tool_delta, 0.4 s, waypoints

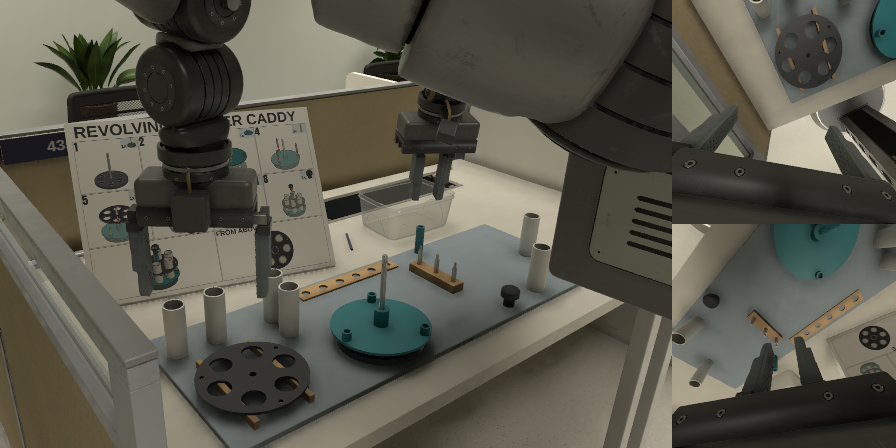R 147 320 886, -5 99 14, -98 -2 -19, 27. L -130 314 567, 0 100 0, 100 0 0, 110. Base. Camera 1268, 1 39 92, 100 -3 0

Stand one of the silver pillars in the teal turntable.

R486432551503518512500 L500500500 B500500500
